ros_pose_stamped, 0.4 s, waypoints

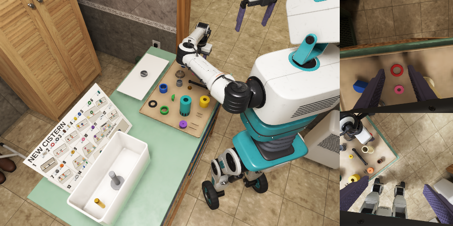R 439 -38 1188, 0 0 -100, 0 -100 0, 128. L 582 140 850, 0 0 -100, -68 -74 0, 54. Base. Camera -344 604 1849, 53 -16 -83, -30 -96 0
right_pose: {position: {x: 0.4385, y: -0.0385, z: 1.1884}, orientation: {x: -1.000, y: 0.000, z: 0.000, w: 0.000}}
right_gripper: {position: 0.1280}
left_pose: {position: {x: 0.5818, y: 0.1402, z: 0.8501}, orientation: {x: 0.932, y: -0.363, z: 0.000, w: 0.001}}
left_gripper: {position: 0.0538}
base: {forward: 0.0000, left: 0.0000, turn_left: 0.000}

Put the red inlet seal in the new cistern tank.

left_pose: {position: {x: 0.5797, y: 0.1398, z: 0.8377}, orientation: {x: 0.931, y: -0.364, z: 0.000, w: 0.001}}
